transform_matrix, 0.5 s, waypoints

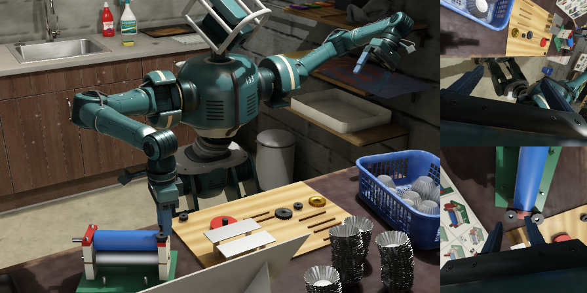R 521 -380 167, 0 0 -100, -99 10 0, 42. L 264 419 346, 10 -61 -79, -2 -79 61, 110. Base. Camera 1522 -715 851, -82 39 -42, 43 90 0
right matrix: -0.105 -0.994 0.003 0.521 -0.994 0.105 0.000 -0.380 0.000 -0.003 -1.000 0.167; gripper: 0.042
left matrix: 0.995 -0.022 0.099 0.264 0.043 -0.791 -0.610 0.419 0.091 0.611 -0.786 0.346; gripper: 0.110
base: 0.000 0.000 0.000

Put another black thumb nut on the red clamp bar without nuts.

right matrix: 0.269 -0.963 0.005 0.472 -0.963 -0.269 -0.003 -0.208 0.004 -0.004 -1.000 0.154
left matrix: 0.995 -0.022 0.099 0.264 0.043 -0.791 -0.610 0.420 0.091 0.611 -0.786 0.346
